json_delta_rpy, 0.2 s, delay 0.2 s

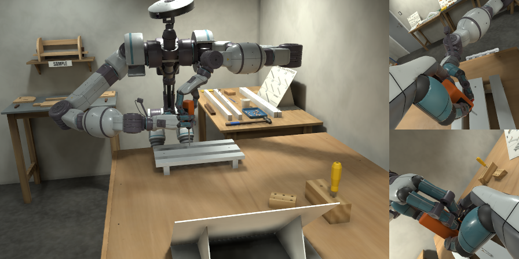R 543 23 1017, -58 81 -12, 81 58 0, 36, tips 23 28 153, 31 84 155, 6 86 154. L 543 29 1048, -3 0 -100, -38 92 2, 32, tips 36 -32 152, 28 -88 155, 6 -80 153. Base. Camera 2153 -199 1496, -94 15 -31, 16 99 -3

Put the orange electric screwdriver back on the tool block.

{"right": {"position": {"x": 1.7, "y": 39.8, "z": -0.2}, "rotation": {"roll": 0.3, "pitch": -0.2, "yaw": 4.0}, "grip": 0.18}, "left": {"position": {"x": 1.0, "y": 40.7, "z": -0.2}, "rotation": {"roll": -0.4, "pitch": 0.0, "yaw": 4.0}, "grip": 0.14}}
